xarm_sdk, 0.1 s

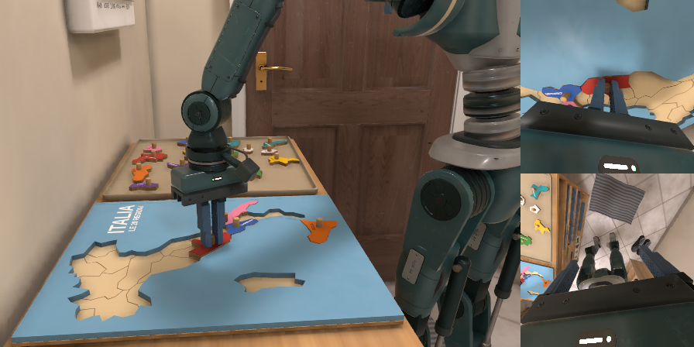R 332 -120 386, 0 0 -100, 0 -100 0, 110. L 80 628 32, -1 0 -100, 4 100 0, 11. Base. Camera -531 973 375, 77 -55 -32, -59 -81 0
right.set_servo_cartesian([331.5, -120.0, 385.9, -180.0, 0.0, 0.0])
right.set_gripper_position(850)
left.set_servo_cartesian([79.7, 628.2, 31.9, 180.0, -0.4, 177.8])
left.set_gripper_position(81)
base.move(0.0, 0.0, 0.0)

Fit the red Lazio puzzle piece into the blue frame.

right.set_servo_cartesian([331.8, -120.0, 385.7, -180.0, 0.0, 0.0])
left.set_servo_cartesian([79.6, 628.3, 30.5, 180.0, -0.3, 177.8])
left.set_gripper_position(2)
base.move(0.1, 0.0, 0.0)
